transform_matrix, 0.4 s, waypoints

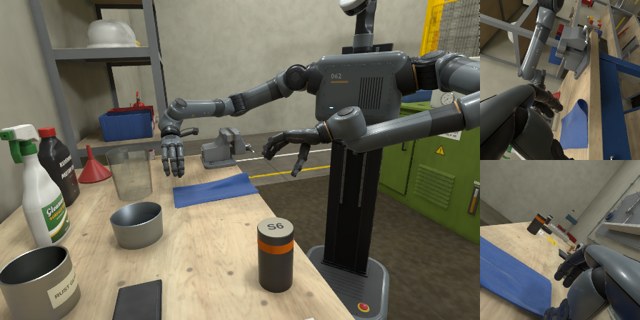R 591 -432 62, 33 31 -89, 66 60 46, 42, tips 17 17 123, 26 76 124, 6 76 125, -15 76 121. L 451 -146 85, 50 -40 -77, 22 92 -33, 84, tips 17 4 124, 28 -97 125, 6 -97 125, -17 -97 121. Camera 1153 131 355, -81 -49 -32, -50 86 -4
right matrix: -0.674 0.661 0.330 0.591 0.738 0.597 0.314 -0.432 0.011 0.456 -0.890 0.062; gripper: 0.042; thumb: 0.017 0.017 0.123; index: 0.026 0.076 0.124; middle: 0.006 0.076 0.125; ring: -0.015 0.076 0.121
left matrix: -0.837 0.222 0.501 0.451 0.004 0.917 -0.400 -0.146 -0.548 -0.332 -0.768 0.085; gripper: 0.084; thumb: 0.017 0.004 0.124; index: 0.028 -0.097 0.125; middle: 0.006 -0.097 0.125; ring: -0.017 -0.097 0.121

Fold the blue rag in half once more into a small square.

right matrix: -0.313 0.907 0.283 0.588 0.945 0.269 0.184 -0.410 0.091 0.326 -0.941 0.078; gripper: 0.043; thumb: 0.017 0.018 0.123; middle: 0.006 0.077 0.124
left matrix: -0.903 -0.138 0.408 0.515 -0.321 0.846 -0.426 -0.054 -0.286 -0.515 -0.808 0.112; thumb: 0.017 0.003 0.124; index: 0.028 -0.096 0.125
